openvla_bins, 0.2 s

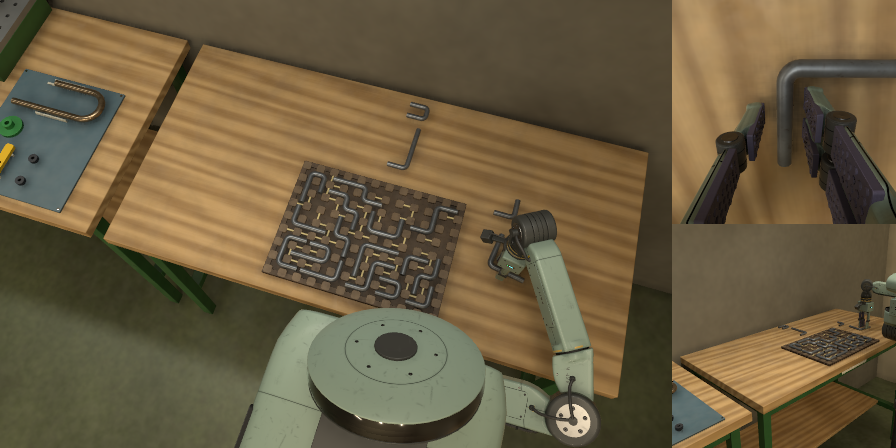R 406 106 1355, 3 39 92, 47 -82 33, 30. Base. Camera 1332, -3 -39 -92

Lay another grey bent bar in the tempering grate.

128 130 133 128 128 128 64 128 128 128
